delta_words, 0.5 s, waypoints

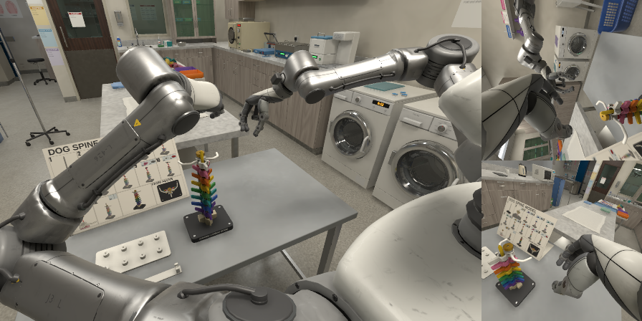R 30 309 711, -26 94 -22, -65 0 76, 33, tips 15 26 134, 26 75 135, 7 75 135, -11 44 71. L -102 220 582, -28 64 71, -91 7 -42, 31, tips 13 -18 134, 16 -83 135, 7 -47 80, -11 -44 71. Base. Camera 1394, 0 51 86, 100 0 0

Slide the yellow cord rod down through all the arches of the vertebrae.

R right 0 close 1t500500500i500501500m500500500r500500500 L up 7 tipaway 0 open 1t500500500i500500500m500500500r500500500 B500500500
